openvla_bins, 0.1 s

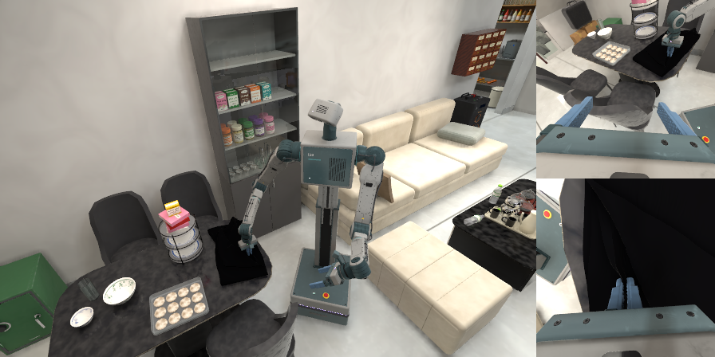R -123 489 1784, 8 83 55, -88 32 -36, 5. L 221 449 1224, -75 39 54, 47 -26 84, 110. Camera 2162, -8 -83 -55

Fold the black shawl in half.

129 128 128 128 128 128 0 128 128 128 128 128 128 255
